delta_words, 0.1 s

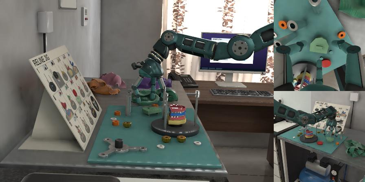R 64 332 1294, 0 100 0, 95 0 30, 79, tips 0 -48 152, 41 24 153, -41 24 153. Base. Camera 400, 1 23 97, 100 -3 0

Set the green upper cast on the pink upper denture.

R right 2 down 25 near 1 cw 1 open 1t500500500i500500500m500500500 B500500500
